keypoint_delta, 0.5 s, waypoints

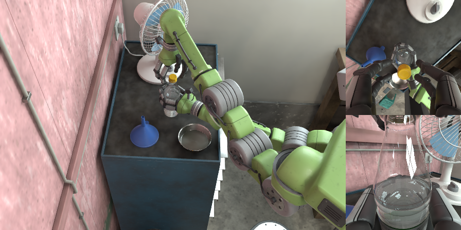R -38 1112 1005, -85 0 52, 52 0 85, 0, tips 19 -7 143, 18 3 140, -18 5 141, -18 -4 141. L 1 998 981, 0 100 0, 81 0 58, 52, tips 18 34 147, 18 -34 147, -18 -34 147, -18 34 147. Camera 1215, 0 78 62, 100 -1 0

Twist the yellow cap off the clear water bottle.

R500499500500502499500502499t500529480i500474487m500467478r500532478 L500502500504500503496500498t500500500i500500500m500500500r500500500
